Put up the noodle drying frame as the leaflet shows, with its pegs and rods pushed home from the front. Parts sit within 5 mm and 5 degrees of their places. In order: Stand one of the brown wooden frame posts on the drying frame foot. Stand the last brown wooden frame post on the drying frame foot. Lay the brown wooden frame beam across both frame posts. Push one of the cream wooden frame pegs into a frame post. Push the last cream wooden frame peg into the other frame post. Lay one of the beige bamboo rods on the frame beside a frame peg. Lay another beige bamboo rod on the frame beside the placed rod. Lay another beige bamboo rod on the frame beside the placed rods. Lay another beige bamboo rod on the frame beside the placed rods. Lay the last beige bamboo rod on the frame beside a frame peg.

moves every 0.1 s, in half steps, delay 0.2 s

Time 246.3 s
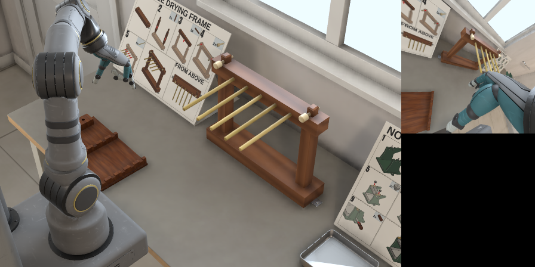C541 R445740572486599491599514493059t512489603i513585605m505536562e431678498

done
